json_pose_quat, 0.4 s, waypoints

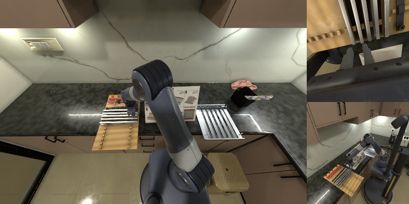R 424 302 120, 0 0 -100, 100 8 0, 26. Base. Head 0 52. Camera 16 155 786, 62 0 -78, 0 -100 0
{"arm": {"position": [0.424, 0.302, 0.120], "rotation": [0.002, 0.677, 0.736, -0.002], "gripper": 0.026}, "base": [0.000, 0.000, 0.000], "head": [0.000, 0.899]}

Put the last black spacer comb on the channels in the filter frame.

{"arm": {"position": [0.506, 0.354, 0.099], "rotation": [0.002, 0.673, 0.740, 0.000]}, "head": [-0.001, 0.898]}
